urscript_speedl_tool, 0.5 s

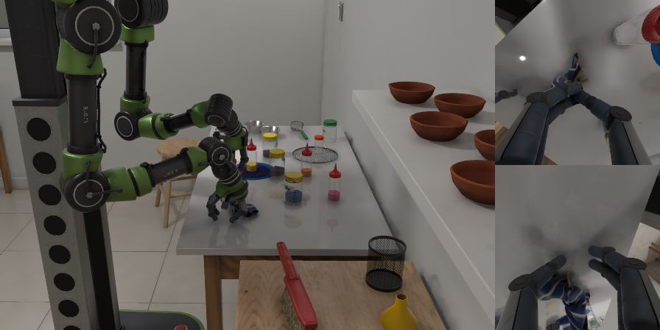R -75 703 1357, -23 92 32, -96 -26 8, 32, tips 0 -25 146, 12 24 146, -12 24 146. L -41 635 1513, 0 100 -1, 64 0 77, 0, tips 0 4 142, 12 -3 144, -12 -6 145. Base. Camera 728, 0 37 93, 100 1 0

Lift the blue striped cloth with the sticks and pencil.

speedl(in_tool([-0.001, -0.004, -0.009, 0.08, 0.04, 0.01]), a=5) # right
rq_move(192) # right
set_thumb([0.000, 0.003, 0.000]) # right
set_index([0.000, 0.000, 0.000]) # right
set_middle([0.000, 0.000, 0.000]) # right
speedl(in_tool([0.000, 0.002, -0.006, 0.02, -0.02, 0.19]), a=5) # left
rq_move(255) # left
set_thumb([0.000, 0.000, 0.000]) # left
set_index([0.000, 0.000, 0.000]) # left
set_middle([0.000, 0.000, 0.000]) # left
set_base([0.000, 0.000, 0.000])
